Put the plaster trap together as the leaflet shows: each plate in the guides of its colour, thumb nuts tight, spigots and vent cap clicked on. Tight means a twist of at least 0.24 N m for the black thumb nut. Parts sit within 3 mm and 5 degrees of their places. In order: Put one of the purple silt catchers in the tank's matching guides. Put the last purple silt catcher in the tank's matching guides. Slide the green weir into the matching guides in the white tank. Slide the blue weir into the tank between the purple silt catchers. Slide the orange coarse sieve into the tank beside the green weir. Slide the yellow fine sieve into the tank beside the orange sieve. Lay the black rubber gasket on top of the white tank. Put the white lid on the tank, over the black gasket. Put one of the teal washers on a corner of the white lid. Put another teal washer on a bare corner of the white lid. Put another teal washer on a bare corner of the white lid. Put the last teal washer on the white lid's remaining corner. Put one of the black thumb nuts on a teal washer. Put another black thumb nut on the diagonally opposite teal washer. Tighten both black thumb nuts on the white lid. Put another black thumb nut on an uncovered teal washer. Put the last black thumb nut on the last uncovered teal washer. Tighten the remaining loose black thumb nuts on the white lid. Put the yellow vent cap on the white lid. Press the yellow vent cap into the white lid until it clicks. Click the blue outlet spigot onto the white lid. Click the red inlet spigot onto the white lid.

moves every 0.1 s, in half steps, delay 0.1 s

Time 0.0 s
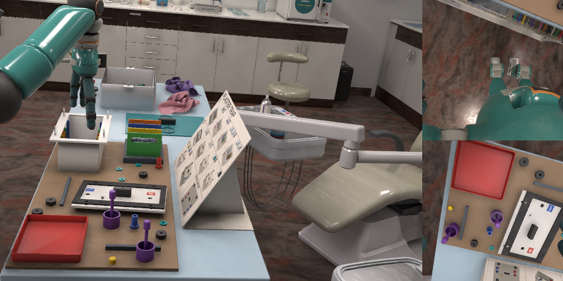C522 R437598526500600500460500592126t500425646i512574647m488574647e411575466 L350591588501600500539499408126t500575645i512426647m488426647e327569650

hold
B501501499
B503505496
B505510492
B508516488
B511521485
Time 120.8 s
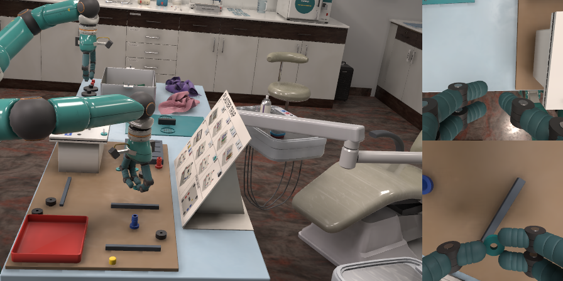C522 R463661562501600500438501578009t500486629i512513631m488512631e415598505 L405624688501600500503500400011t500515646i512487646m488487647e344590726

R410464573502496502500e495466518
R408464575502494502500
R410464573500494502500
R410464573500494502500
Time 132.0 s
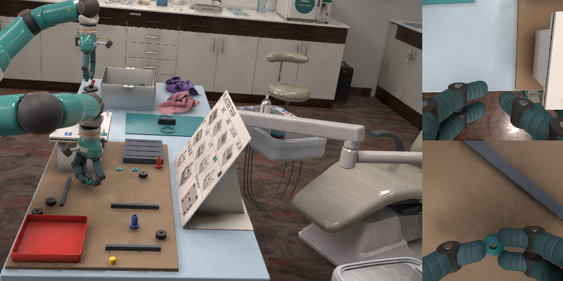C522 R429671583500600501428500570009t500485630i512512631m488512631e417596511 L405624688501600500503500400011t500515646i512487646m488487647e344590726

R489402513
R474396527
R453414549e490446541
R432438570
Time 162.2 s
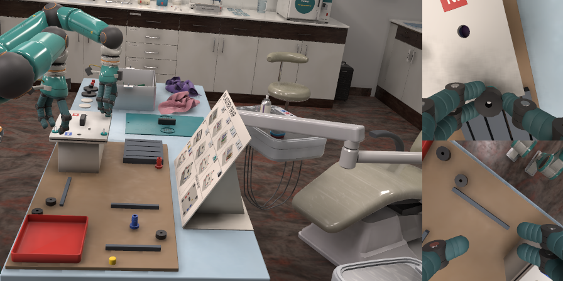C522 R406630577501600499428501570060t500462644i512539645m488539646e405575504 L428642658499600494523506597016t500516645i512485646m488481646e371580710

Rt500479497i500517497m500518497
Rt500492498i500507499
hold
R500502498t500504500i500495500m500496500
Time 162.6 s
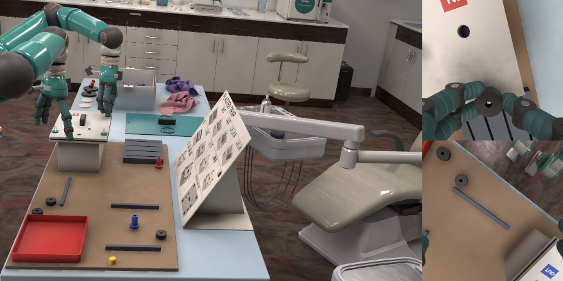C522 R406630577501600499428501570126t500425646i512574646m488573646e404575504 L428642658499600494523506597016t500516645i512485646m488481646e371580710

R503514490500502500500t500512500i500487500m500487500
R503528482500504500500t500512500
R503536478500506500500t500510499i500489499m500489499
R503538478500506500500t500507500i500489500m500488500
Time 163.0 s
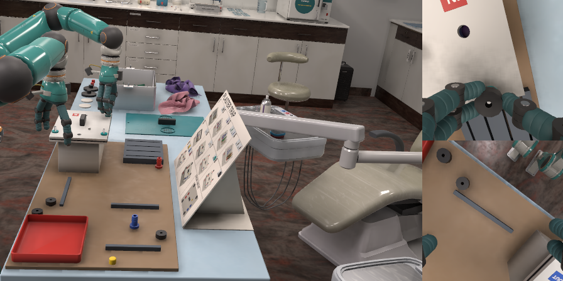C522 R407635574501600499430502572105t500438646i512561647m488560646e404578500 L428642658499600494523506597016t500516645i512485646m488481646e371580710

R503538478502504500500t500505500i500488500m500488500e493512476
R503538476502504500500t500505500i500488500m500487500
R503536476500506502500t500506499i500488500m500488500
R503536476500506502500t500507499i500488500m500488500 Lt500488495i500508497m500515494
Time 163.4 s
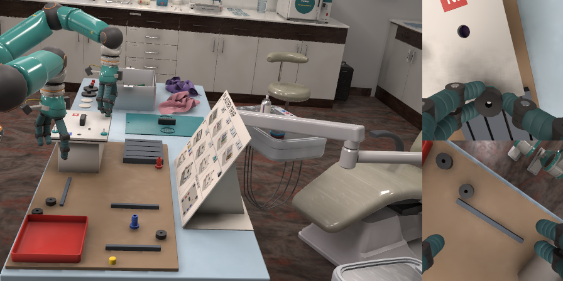C522 R407642570501600500432501574087t500444646i512548647m488548646e403580496 L428642658499600494523506597015t500516645i512485646m488481646e371579710

R503536478500506500500t500508500i500488500m500488500 Lt500486495i500509497m500516494
R503538478500506500500t500509500i500488500m500488500 Lt500484493i500511496m500518493
R503538478500504500500t500510500i500488500m500488500 Lt500482492i500513495m500520492
R503536476500504500500t500510500i500489500m500490500
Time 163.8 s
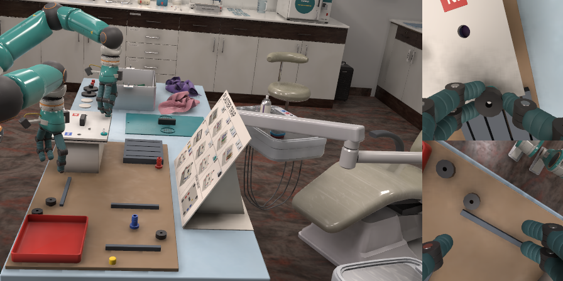C522 R408650565500600500436500577064t500453646i512535647m488534646e403584492 L428642658499600494523506597016t500516645i512485646m488481646e371579710

R503536476500506500500t500510500i500495500m500495500
R503538476500506500500t500512500i500496500m500497500
R503536478500504500500t500512500
R503536478500504500500t500501500i500497500m500497500
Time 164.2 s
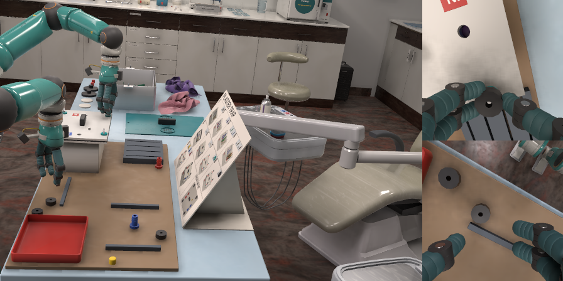C522 R409659559500600500439500579041t500468646i512527647m488527646e401589486 L428642658499600494524506597016t500516645i512485646m488482646e371579710

R503536478502506500500t500504499i500494499m500494499
R503534480t500501500i500499500m500499500
R503520488500502500500t500508499i500497499m500497499
R500506496t500502500i500503500m500503500
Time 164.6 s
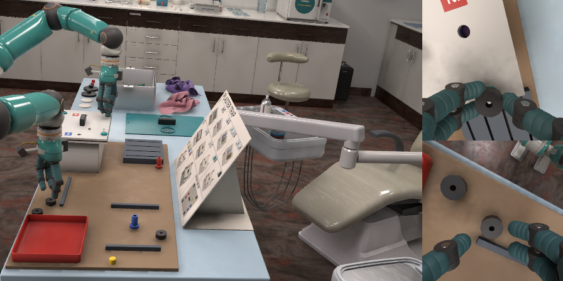C522 R409665555500600500441500581034t500471645i512523646m488523646e399593483 L428642658499600494524506597016t500516645i512485646m488482646e371579710

Rt500502500
R500500500m500503501
R502502500
R502514500
R502528502e508506506
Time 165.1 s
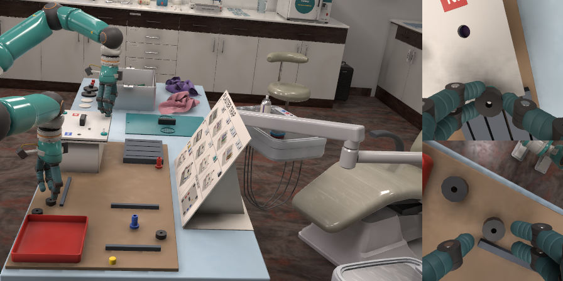C522 R409666555500600500441500581035t500473645i512526646m488526647e399593483 L428642658499600494524506597016t500516645i512485646m488482646e371579710

R500534502e510510509
R500530502t500503500i500497500m500496500e508510504
R500520500t500504500i500496500m500495500
Rm500495500
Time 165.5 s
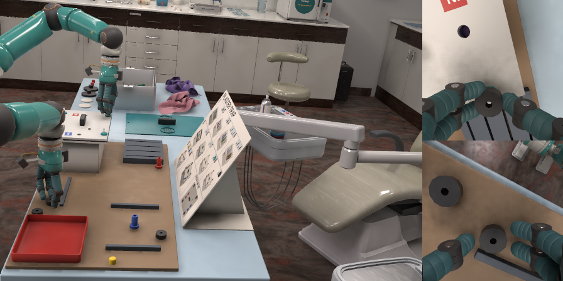C522 R409672556500600500441500581033t500475645i512525646m488525647e401595484 L428642658499600494524506597016t500516645i512485646m488482646e371580710

Rt500504501i500496501m500495500
Rt500504501i500496501m500495500
Rt500504500i500496500m500495500
Rt500506500i500494500m500495500
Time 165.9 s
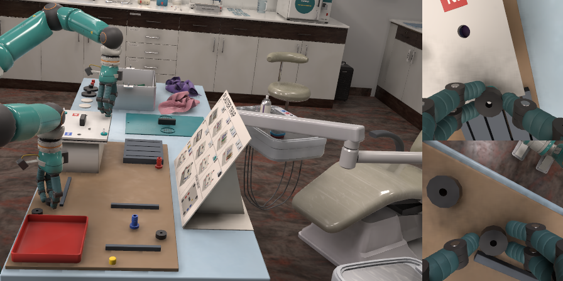C522 R409673556500600500441500581023t500479646i512520647m488519647e401595484 L428642658499600494523506597016t500516645i512485646m488482646e371580710

Rt500501500i500494500m500498500
R500496502i500498500m500500499
R500482506500494500500t500509496i500494497m500493497
R497464516500480500500t500517492i500490495m500488495
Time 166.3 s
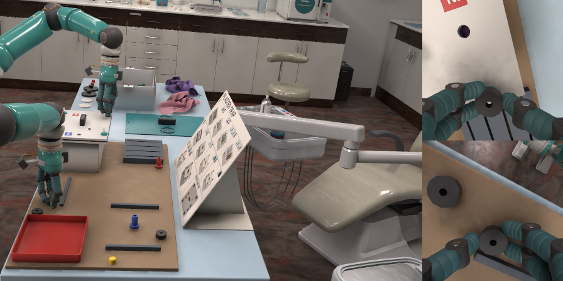C522 R409672556500600500441500581020t500480646i512517647m488517647e401595484 L428642658499600494523506597016t500516645i512485646m488482646e371580710

R492452542500448500500t500517493i500489496m500488496
R484448565500418500500m500488496
R480448575500404500500i500489496e536474568 Lt500484494i500510497m500518493
R480446579500400500500t500515494i500488495m500487495e534470576 Lt500483493i500511496m500519492
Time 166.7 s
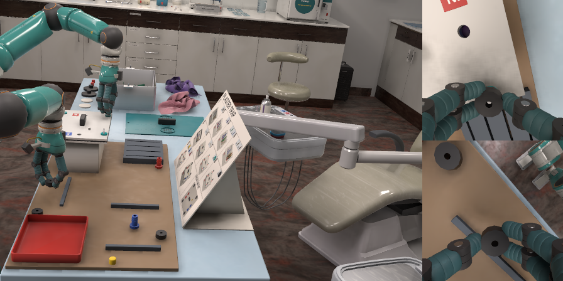C522 R407662566500600500412500547017t500483645i512517647m488517646e405592490 L428642658499600494523506597016t500516645i512485646m488482646e371580710

R479446581500398500500t500517493i500486495m500485495 Lt500482492i500512495m500520492
R478448579500398500500t500519492i500485494m500484494
R478446579500398500500t500520491i500484494m500483494
R480446579502400500500
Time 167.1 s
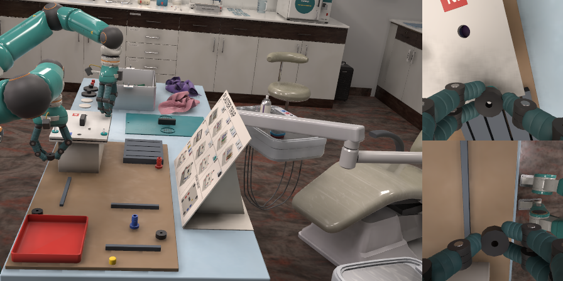C522 R402648585500600500406500465016t500483645i512516646m488516646e413586512 L428642658499600494523506597016t500516645i512485646m488482646e371580710

R480446579502398500500
R480448577500400500500e509486583
R480448579500400500500
R480452573500406500500
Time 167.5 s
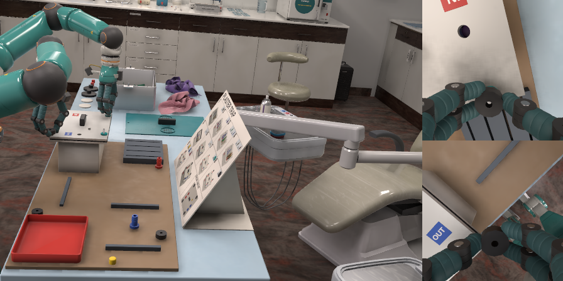C522 R398638600500600500448500415016t500483645i512516646m488516646e416584525 L428642658499600494523506597016t500516645i512485646m488482646e371580710

R485476555502428500500
R490502533502454500500
R495510516502478500500
hold
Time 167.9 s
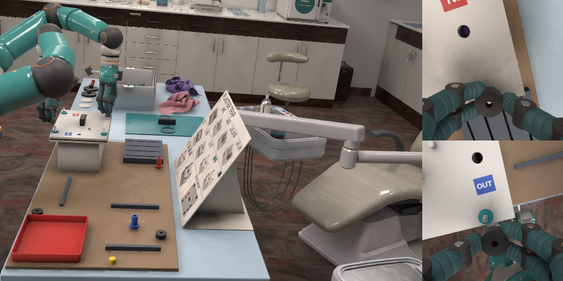C522 R394635610500600500493500400016t500483645i512516646m488516646e417585540 L428642658499600494523506597016t500516645i512485646m488482646e371580710

hold
R502500500
R504502500
R510508505496500500500
R516514509492500498500
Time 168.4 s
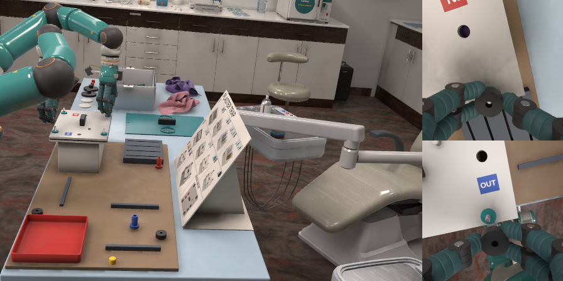C522 R395635611500600500493500400016t500483645i512516646m488516646e417585540 L428642658499600494523506597016t500516645i512485646m488482646e371580710

R516514509492500498500
R512514507494500498500
R508514504
R502514502
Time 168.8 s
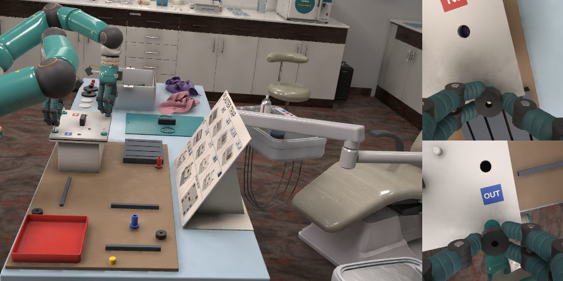C522 R398638612501600495493495400016t500483645i512516646m488516646e417586543 L428642658499600494523506597016t500516645i512485646m488482646e371580710

R500516500
R500520500
R502512500
hold
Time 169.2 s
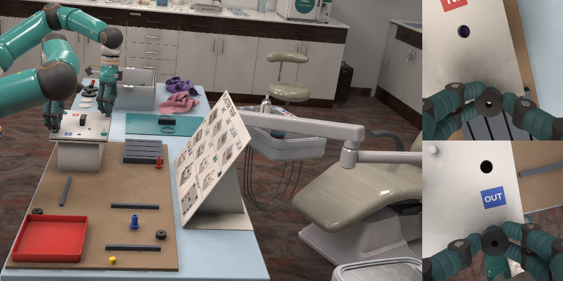C522 R398641612501600495493495400016t500483645i512516646m488516646e417588544 L428642658499600494523506597016t500516645i512485646m488482646e371580710

hold
R502502500502522500500t500526487i500479491m500478490 L502502500502548496500t500476488i500517493m500525488
R502502498504544500500t500527486i500478490m500477489 L502502498504594494500t500474486i500519492m500526487
R502502498504552500500m500476489 L500502496504612496500e510506497
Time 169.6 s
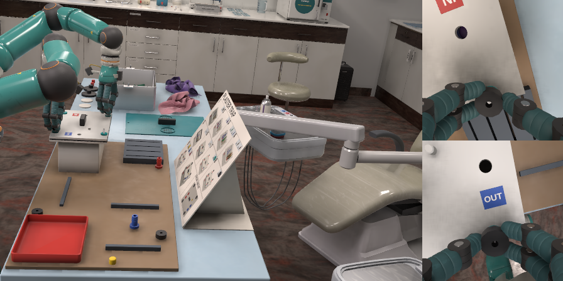C522 R398641612501600496483496402015t500483645i512516646m488516646e417588542 L428642658500600495546504589015t500516645i512485646m488482646e372581710

R502502498504552498500t500528486 L500502494504616496500m500526488
R502500498506552498500 L498502494504614498500
R502500498506552500500 L498500494504616498500e510508497
R500500498502552500500e493480490 L498502494502616500500
